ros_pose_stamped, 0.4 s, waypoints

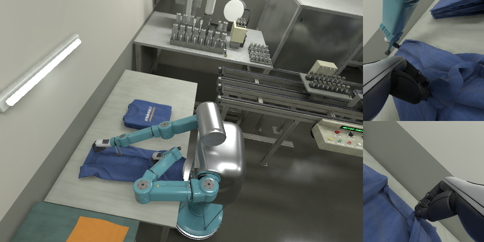R 805 -11 39, 53 10 -84, 83 15 54, 0, tips 14 39 125, 22 48 125, 4 48 126. L 379 0 55, 0 0 -100, -98 22 0, 0, tips 14 -37 124, 22 -51 126, 5 -51 124. Base. Camera 267 682 1219, 1 -69 -73, -98 -15 13
right_pose: {position: {x: 0.8053, y: -0.0111, z: 0.0393}, orientation: {x: 0.615, y: 0.737, z: 0.217, w: 0.180}}
right_gripper: {position: 0.0000}
right_thumb: {thumb_x: 0.0138, thumb_y: 0.0394, thumb_z: 0.1253}
right_index: {index_x: 0.0216, index_y: 0.0483, index_z: 0.1250}
right_middle: {middle_x: 0.0043, middle_y: 0.0483, middle_z: 0.1259}
left_pose: {position: {x: 0.3793, y: 0.0005, z: 0.0551}, orientation: {x: 0.626, y: -0.780, z: -0.001, w: 0.001}}
left_gripper: {position: 0.0000}
left_thumb: {thumb_x: 0.0145, thumb_y: -0.0369, thumb_z: 0.1245}
left_index: {index_x: 0.0223, index_y: -0.0506, index_z: 0.1256}
left_middle: {middle_x: 0.0047, middle_y: -0.0507, middle_z: 0.1243}
base: {forward: 0.0000, left: 0.0000, turn_left: 0.000}

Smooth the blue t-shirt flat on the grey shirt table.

right_pose: {position: {x: 0.8041, y: -0.0096, z: 0.0365}, orientation: {x: 0.614, y: 0.737, z: 0.217, w: 0.180}}
right_thumb: {thumb_x: 0.0185, thumb_y: 0.0723, thumb_z: 0.1100}
right_index: {index_x: 0.0178, index_y: 0.0283, index_z: 0.1150}
right_middle: {middle_x: 0.0051, middle_y: 0.0370, middle_z: 0.1195}
left_pose: {position: {x: 0.3809, y: 0.0062, z: 0.0537}, orientation: {x: 0.634, y: -0.773, z: -0.002, w: -0.002}}
left_thumb: {thumb_x: 0.0189, thumb_y: -0.0657, thumb_z: 0.1115}
left_index: {index_x: 0.0193, index_y: -0.0312, index_z: 0.1165}
left_middle: {middle_x: 0.0049, middle_y: -0.0427, middle_z: 0.1202}
base: {forward: -0.0002, left: 0.0000, turn_left: 0.000}
